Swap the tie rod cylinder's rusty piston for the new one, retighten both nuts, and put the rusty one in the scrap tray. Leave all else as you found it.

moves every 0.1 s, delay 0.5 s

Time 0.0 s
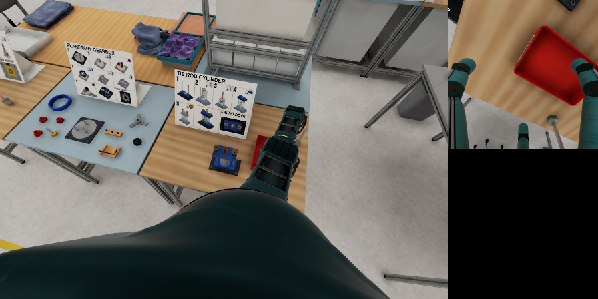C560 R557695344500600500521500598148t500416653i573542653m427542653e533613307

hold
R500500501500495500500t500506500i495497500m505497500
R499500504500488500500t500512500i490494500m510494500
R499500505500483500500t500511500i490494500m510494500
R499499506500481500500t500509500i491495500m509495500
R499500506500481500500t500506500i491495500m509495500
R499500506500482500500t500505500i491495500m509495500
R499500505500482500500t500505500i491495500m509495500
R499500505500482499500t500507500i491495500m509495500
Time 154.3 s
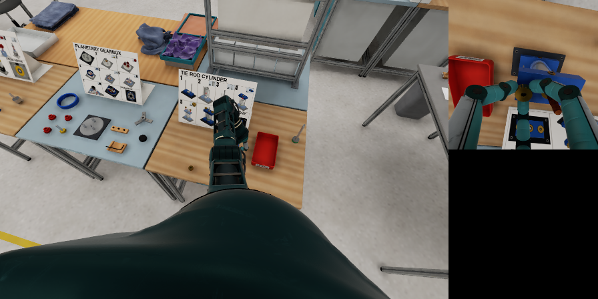C560 R511694361500600500414500551021t500482651i517510651m484509651e499622307

hold
hold
Rt500513494i484491491m515491491
Rt500504498i494497497m505497497
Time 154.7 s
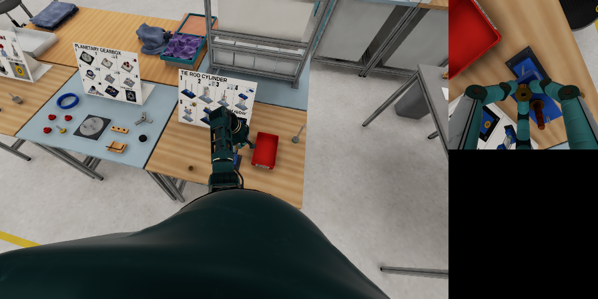C560 R511693361499600499405499468020t500482651i516509651m484509651e498636290

Rt500499500i501500500m499500500
Rt500499500
Rt500498500i501501500m499501500
Rt500498500i502501500m499501500
Rt500494500i505503500m495503500
Rt500493500i506504500m493504500
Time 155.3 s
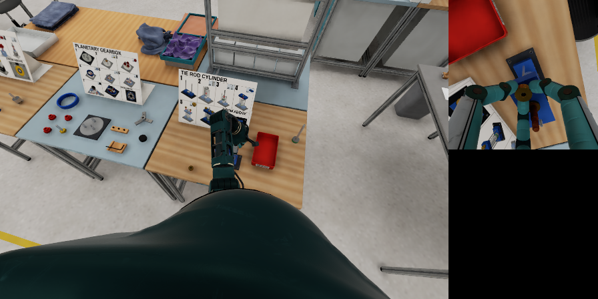C560 R511694361500600500407500463021t500482652i516509651m484509651e498637288

Rt500494501
Rt500496501i504502501m496502501
R500500500500501500500
R500499500500508500500t500499500
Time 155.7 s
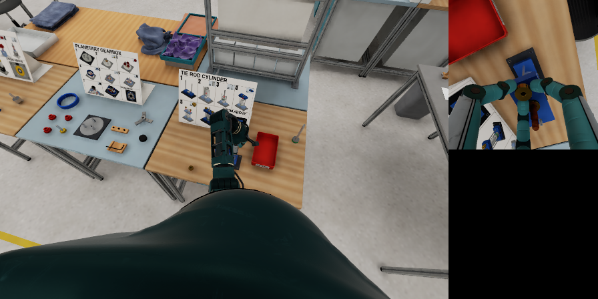C560 R511693361500600500407500464026t500479652i519511652m482511652e498637289

R500498500500517500500
R500498500500528500500
R500499500500537501500
R500500501500541500500
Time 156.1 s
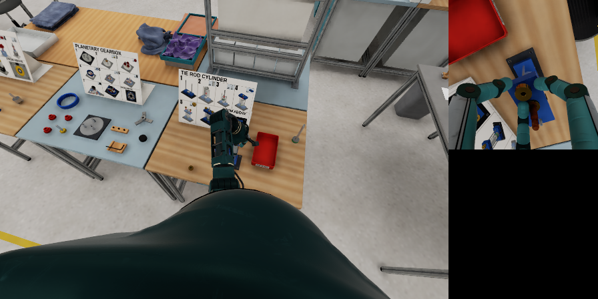C560 R511693361500600500407500464040t500472653i524514652m475514652e498637289

R500500501499542500500
R500500500499543500500
R500499500500541500500
R500501500500532500500
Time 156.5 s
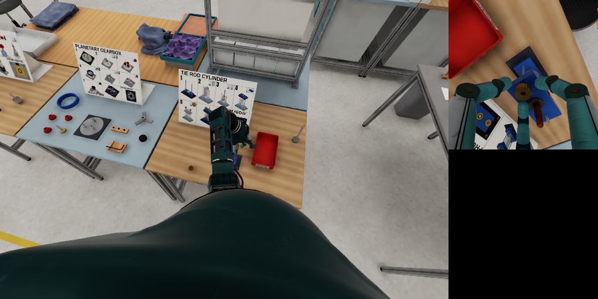C560 R511693361500600500401500487042t500471653i525514653m475515653e497634293

R501502500500522500500
R501502500500512500500
hold
hold
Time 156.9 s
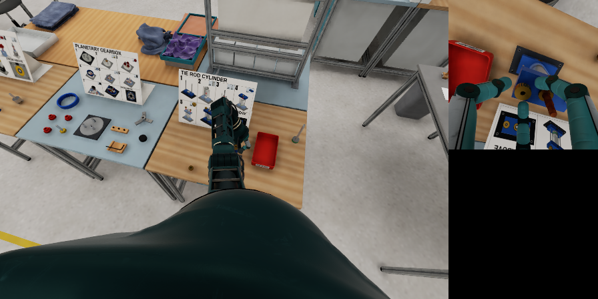C560 R511693361500600500413500549042t500471653i525514653m475515653e498624305

hold
Rt500506500i495497500m505497500
Rt500511500i490494500m510494500
Rt500512500i489494500m511494500
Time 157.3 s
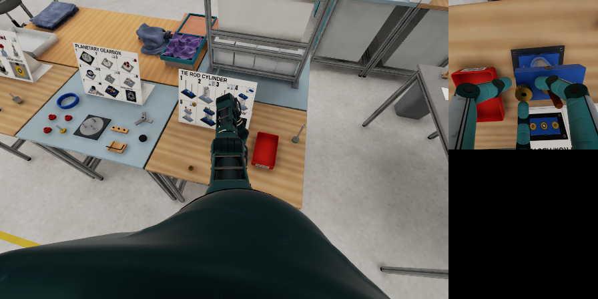C560 R511694361500600500436500577042t500471653i525514653m475515653e500617311

Rt500504499i495497498m505497498
Rt500509496i488493494m512493494
Rt500516491i480488487m519489488
Rt500519490i477486485m523487486
Rt500513494i484491491m516491491
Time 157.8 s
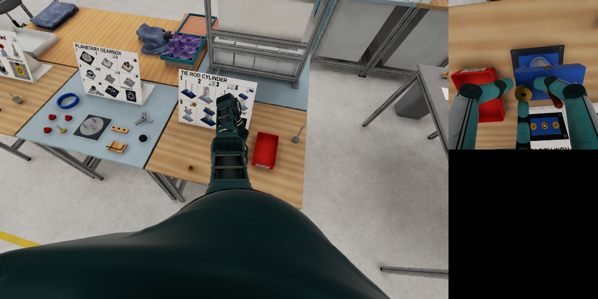C560 R511694361500600500435500576028t500479653i519511653m480511653e500617311

R500498500500488500500t500512495m515491492
R500498500500466500500
R500498500500450500500
R500498500500445500500t500513494i483490491m516491491
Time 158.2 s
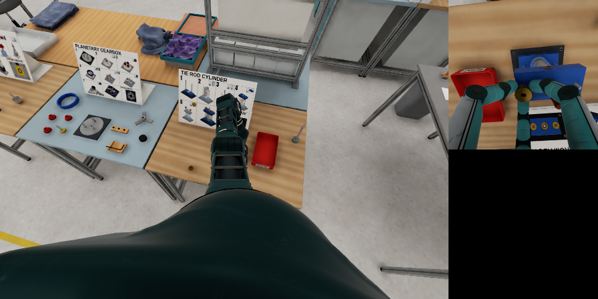C560 R511694361500600500435500576020t500482652i516509652m484509652e500617311

R500498500501445500500t500515492i481489489m518489489
R500498500501445500500t500517491i479487487m520488487
R500498500500457499500t500518491i478487486m521487487
R500498500500479499500i478487486
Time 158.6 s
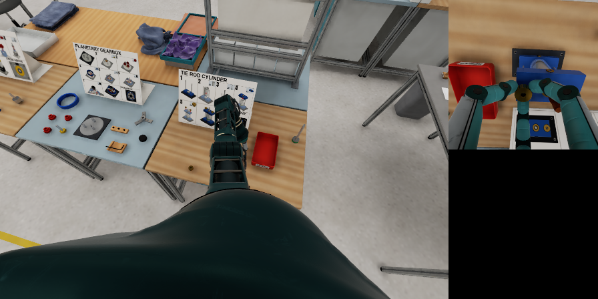C560 R511694361500600500414500551020t500482652i516509652m484509652e498625303

Ri478487486
hold
Rt500515492i481488488m518489489
Rt500508497i490494495m510494495
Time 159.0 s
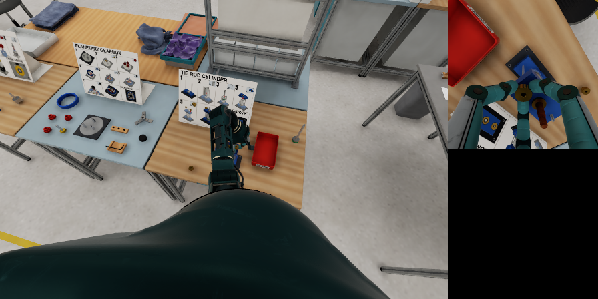C560 R511694361499600500402499481020t500482652i516509652m484509652e498635292

Rt500501500i499500500m501500500
Rt500499500i501500500m499500500
Rt500499500i501501500m499501500
Rt500498499i501501499m499501499
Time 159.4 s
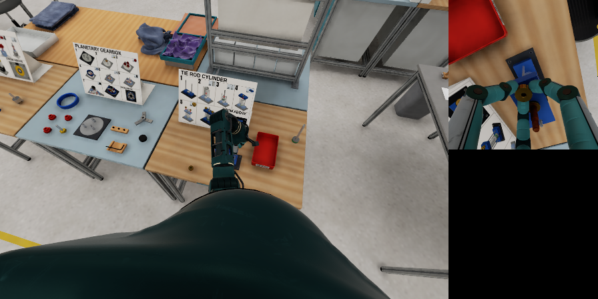C560 R511694361500600500407500464020t500482652i516509652m484509652e498637289

Rt500498499i501501499m498501499
Rt500492500i507504500m493504500
hold
Rt500494501
Rt500497500
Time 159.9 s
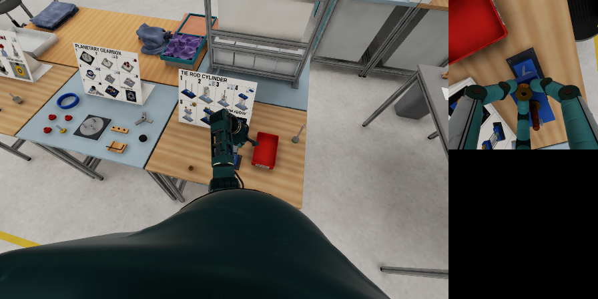C560 R511693362500600500407500464025t500480652i519511653m482510652e498637289

Rm499501500
Rt500499500
R500499499500504500500
R500498500500511500500
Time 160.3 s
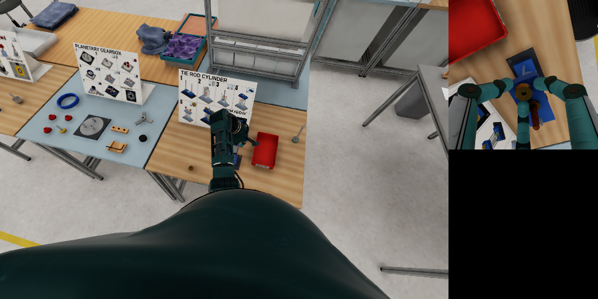C560 R511693361500600500407500464038t500473652i524514652m477513652e498637289

R500498500500522500500
R500499500500534500500
R499500500500540500500
R500499501500542500500
R500499501500543500500
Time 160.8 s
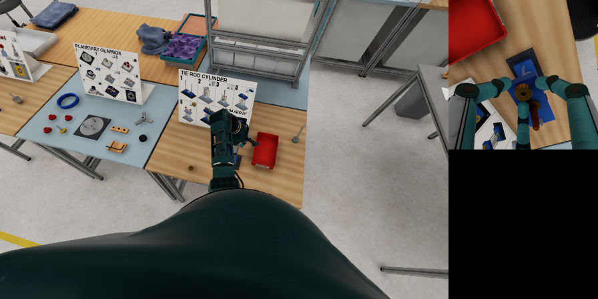C560 R511693361500600500406500466042t500471652i525515653m475514652e498637289

R501499500500543500500
R501500500500537500500
R500502500500527500500
R500503500500516500500
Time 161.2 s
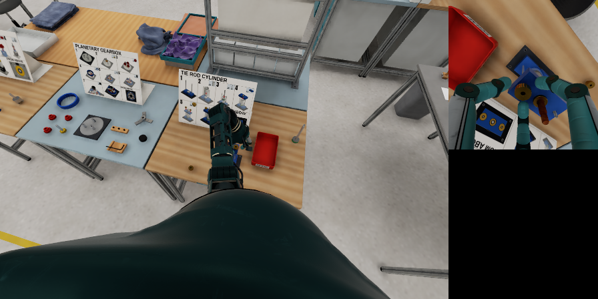C560 R511693361500600500402500518042t500471652i525515653m475514652e497629300

R500501500500507501500
hold
hold
hold
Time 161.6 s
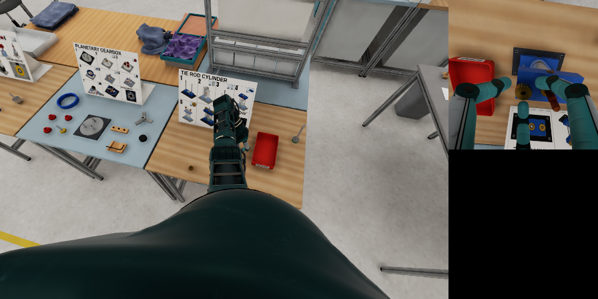C560 R511693361500600501425500566042t500471652i525515653m475514652e499621308

Rt500505500i495497500m504498500
Rt500511500i490494500m509495500
Rt500512500i489494500m510494500
Rt500502500i497498499m502499500
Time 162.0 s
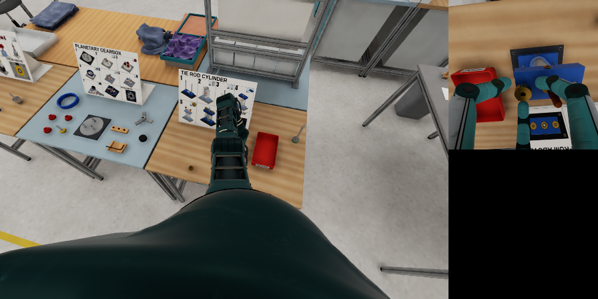C560 R511693361500600501435499576042t500471652i525515653m475514652e500617311

Rt500507497i490494495m509495496
Rt500514493i482490489m517490490
Rt500516492i480488488m520489488
Rm518489489
R500500500500488500500
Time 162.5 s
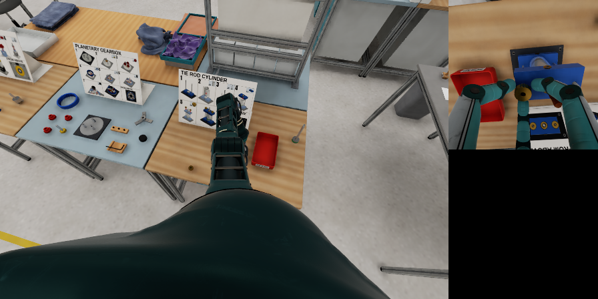C560 R511693361500600501435499576023t500480653i517510653m483510652e500617311

R500499501500466500500t500515492i481489488m519489489
R500499500500450500500i480489488
R500499500500445500500t500517491i478487486m521488487
R500499500501445499500
R500499500501445499500
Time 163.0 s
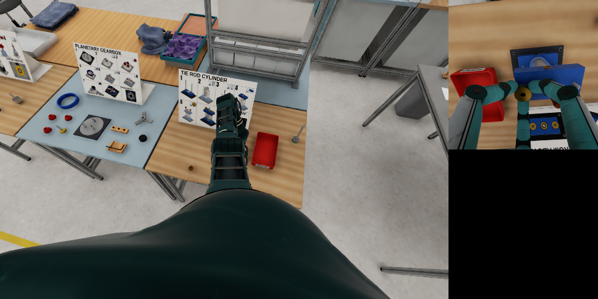C560 R511693361500600500434499575020t500482651i515509651m484509651e500619310

R500498500501458499500
R500498500500479500500
hold
hold
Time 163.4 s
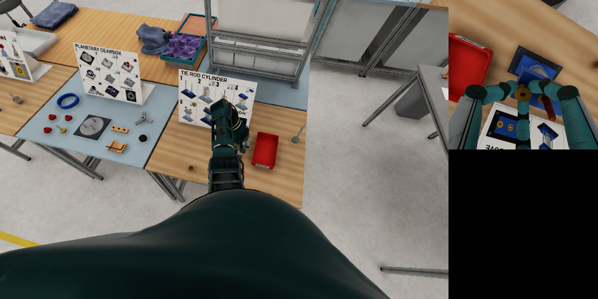C560 R511693361499600500401499512019t500482651i515509651m485509651e498632296

hold
Rt500509496i489493494m511494494
Rt500501500i499500500m501500500
Rt500499500i501500500m499500500
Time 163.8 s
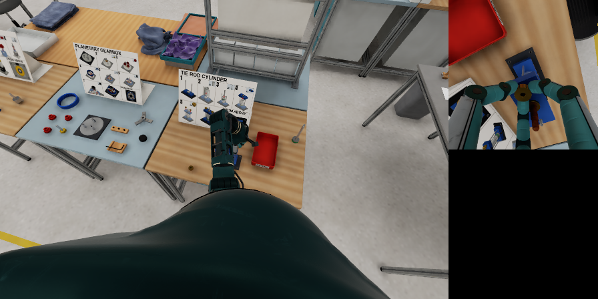C560 R511693361500600499407500463019t500482651i515509651m484509651e498637289

R500499500t500498500i501501500m499501500
Rt500498499i501501499m499501499
Rt500498499i501501499m498501499
Rt500493500i507504499m494504500
Rt500493501i507504500m493504501
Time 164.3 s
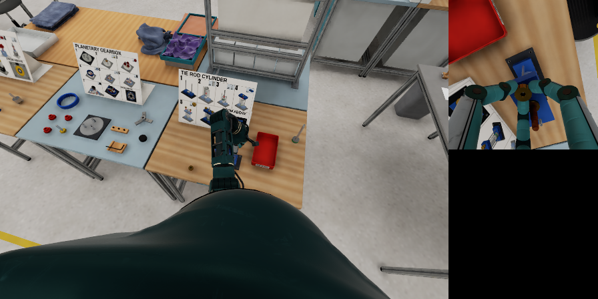C560 R511693361500600500407500463022t500481652i516510652m483510652e498637289

Rt500494501i506503501
Rm497502501
R500500500500504500500
R500499500500512500500
R500498500500522500500
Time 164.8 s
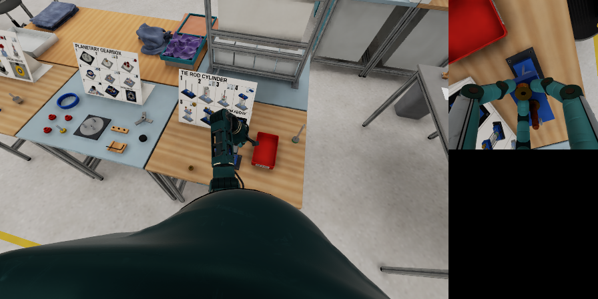C560 R511693361500600500407500463032t500475651i521512651m479512651e498637289

R500498500500533500500
R500500500500540500500
R500500501500542500500
R500499501499543500500
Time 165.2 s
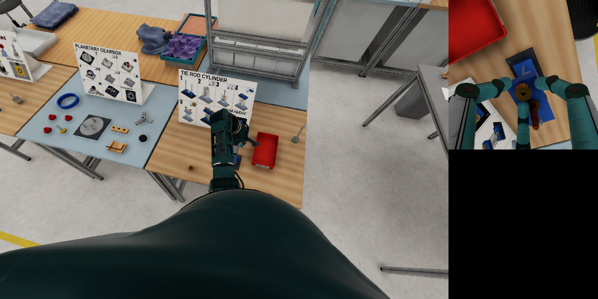C560 R511693361500600500406500466041t500471652i525514652m475514652e498636289

R500499500499543500500
R501500499500537500500
R501502500500527500500
R501502500500516500500
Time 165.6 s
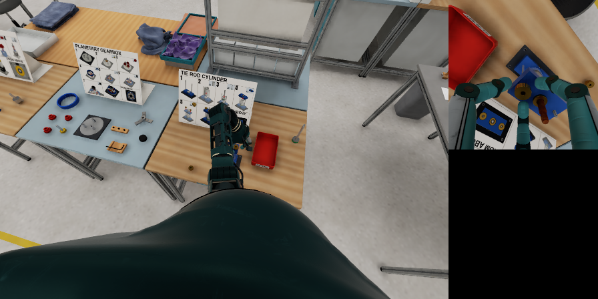C560 R511693361500600501402499518041t500471652i525514652m475514652e498629300

R500501500500507500500
hold
hold
hold
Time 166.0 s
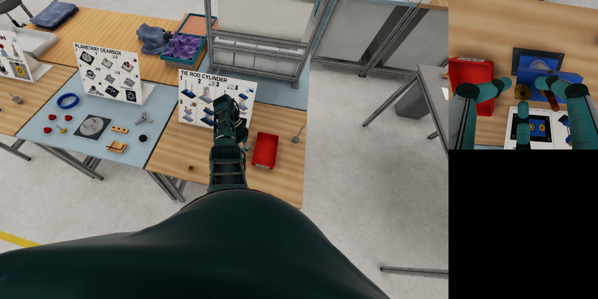C560 R511693361500600501425500566041t500471652i525514652m475514652e499621308

Rt500505500i496497500m504497500
Rt500511500i491495500m509495500
Rt500511500i490494500m510494500
Rt500502499i497498499m503498499
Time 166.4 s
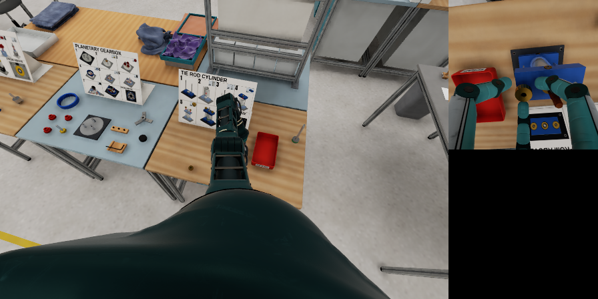C560 R511693361500600500435500576041t500471652i525514652m475514652e500617311

Rt500507497i490494495m510494495
Rt500514493i482490489m518490489
Rt500518491i477487486m523487486
hold
R500499500500488500500
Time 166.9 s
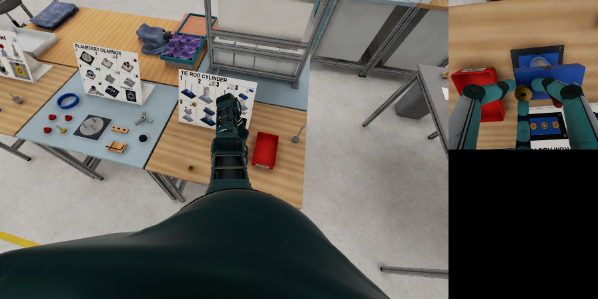C560 R511693361500600500435500576024t500480653i518510653m482510653e500617311

R500499501500466500500
R500498500500450500500
R500498500500445500500
R500499500500445500500
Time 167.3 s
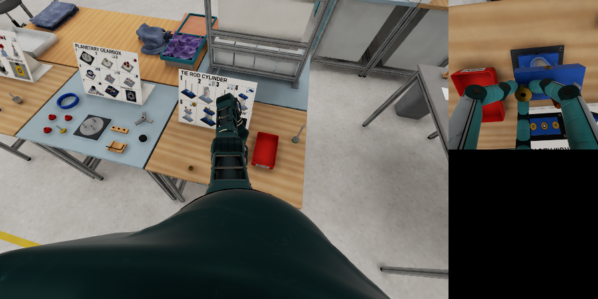C560 R511694361500600500435500576020t500482651i516509651m484509651e500617311

R500499500501445500500
R500498500501457499500
R500498500501479499500
hold
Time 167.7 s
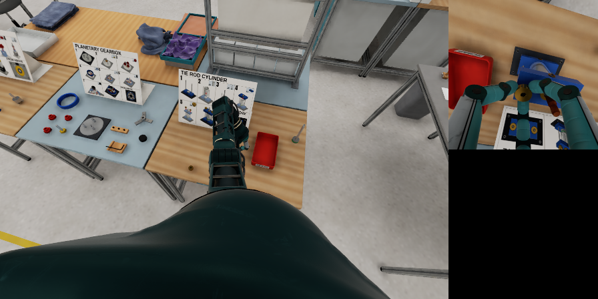C560 R511693361499600500409499542020t500482651i516509651m484509651e498625304

hold
Rt500512494i484491491m516491491
Rt500504498i494497497m506497497
Rt500499500i501500500m499500500
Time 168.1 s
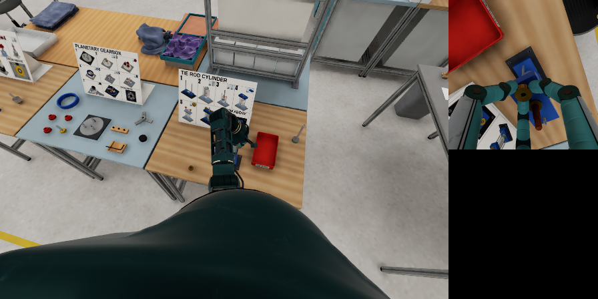C560 R511693361500600500405500468020t500482651i516509651m484509651e498636290

Rt500499500
Rt500498500i501501500m499501500
Rt500498500i501501500m498501500
R500500499t500494500i504503500m494503500
Rt500493501i507504500m493504501
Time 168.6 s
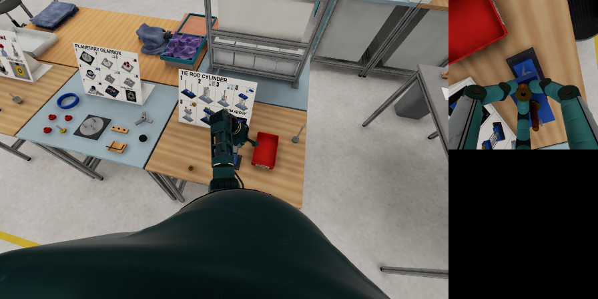C560 R511693361500600500407500464021t500481651i517510651m484509651e498637289

Rt500494501
Rt500496501
R500500500500501500500m498501500
R500499499500508500500
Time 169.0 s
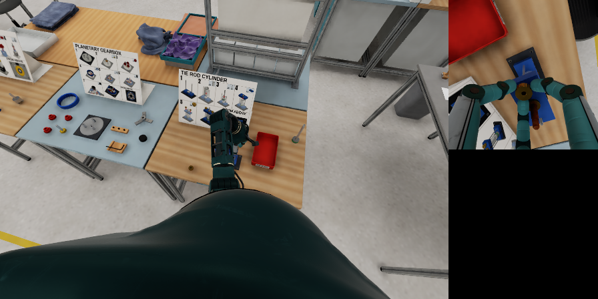C560 R511693362500600501407500464028t500478651i519511652m481511652e498637289

R500498499500516500500
R500498500500528500500
R500499501500538501500
R500500501499542500500
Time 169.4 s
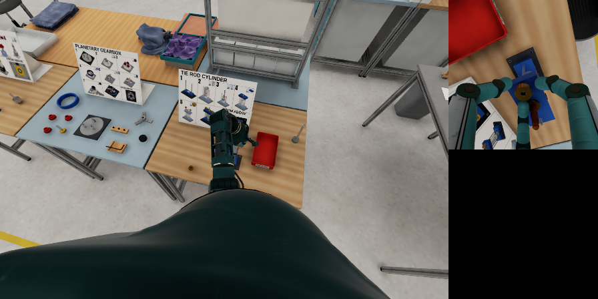C560 R511693361500600500407500464041t500471652i525515652m476514653e498637289

R500500501499542500500
R500499501500542500500
R501499500500541500500
R501501500500533500500
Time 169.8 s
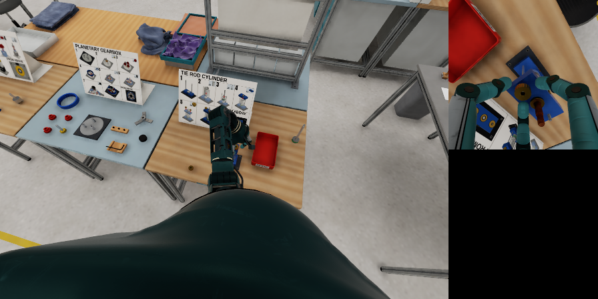C560 R511692361500600501400499503042t500471653i526515652m475515652e497632296

R501502500500522500500
R500502500500511500500
hold
hold
